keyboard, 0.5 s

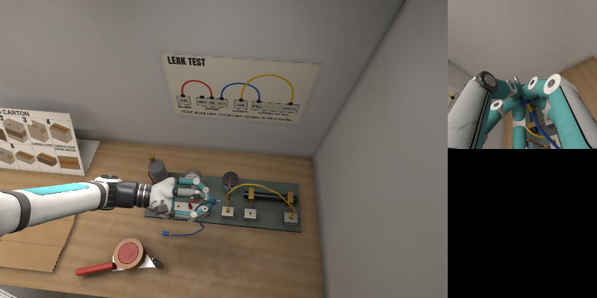R -41 651 240, 97 23 -1, -23 97 0, 14, tips 0 -13 142, 9 -3 140, 13 9 143, -13 9 143, -9 -3 140. Base. Camera 1069, 0 85 53, 100 0 0

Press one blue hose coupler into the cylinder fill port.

> d32 f37 s2 e3 j7 x14
